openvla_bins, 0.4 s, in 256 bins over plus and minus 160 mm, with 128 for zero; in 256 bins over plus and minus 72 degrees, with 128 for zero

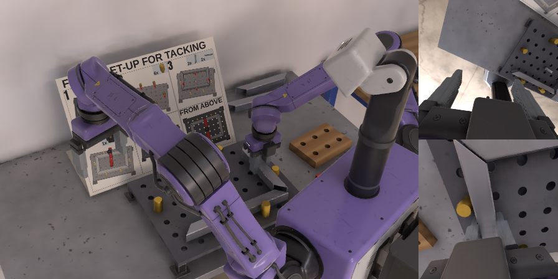R 146 78 1640, -3 74 67, -87 31 -39, 30. L -233 42 1221, -3 75 67, 69 -46 55, 94. Base. Camera 1226, 3 -75 -66

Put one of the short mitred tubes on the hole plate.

128 131 131 128 128 128 0 128 128 128 128 128 128 255 128 128 128
